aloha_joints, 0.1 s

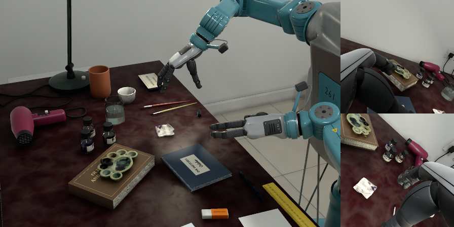R joints 76 86 -62 135 57 -71 61, 470 -350 128, 0 0 -100, 99 -14 0, 96, tips 15 -12 123, 21 106 124, 4 106 125. L joints 67 30 -84 137 -10 -72 141, 454 -58 156, 27 -88 -40, -96 -26 -8, 96, tips 15 12 123, 21 -106 124, 4 -106 125. Torso joints 180. Camera 924 713 698, -32 -81 -50, -93 37 0
[1.169, 0.520, -1.464, 2.387, -0.182, -1.263, 2.464, 1.00, 0.015, 0.012, 0.123, 0.021, -0.106, 0.124, 0.004, -0.106, 0.125, 1.324, 1.499, -1.075, 2.349, 0.989, -1.243, 1.069, 1.00, 0.015, -0.012, 0.123, 0.021, 0.106, 0.124, 0.004, 0.106, 0.125, 0.180]

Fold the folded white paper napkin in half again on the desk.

done
